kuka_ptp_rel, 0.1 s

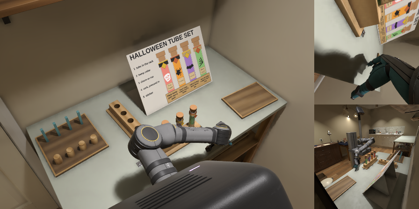R joints -3 80 -70 114 -38 -44 53, 310 -432 11, -24 -50 -83, 90 -44 0, 56, tips 12 -6 104, 12 88 104, 5 36 63. Torso joints 597. Base. Camera -71 211 960, 55 -39 -74, -57 -82 0

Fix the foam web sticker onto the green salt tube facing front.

PTP_REL {A1 2.41, A2 -1.72, A3 0.32, A4 -1.26, A5 -3.86, A6 -1.94, A7 2.36}
GRIP(56.3)
